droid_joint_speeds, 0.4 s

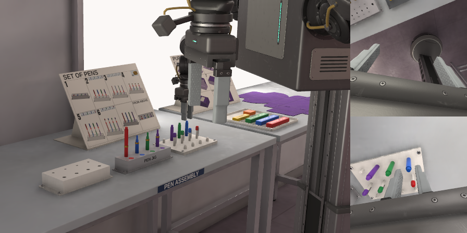R joints 78 108 -131 88 -37 5 -52, 88 -722 952, 0 0 -100, -83 -55 0, 26. L joints -31 134 26 119 -60 26 148, 435 413 1271, 0 0 -100, 0 -100 0, 110. Torso joints 935. Base. Camera 730 1197 1465, -29 -93 -25, -96 29 3

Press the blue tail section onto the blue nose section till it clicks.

[-0.11, -0.29, -0.41, -0.15, 0.53, 0.11, 0.24, 0.76, -0.01, 0.01, 0.00, 0.00, 0.01, 0.00, 0.00, 0.00, 0.002, 0.000, 0.000, 0.000]
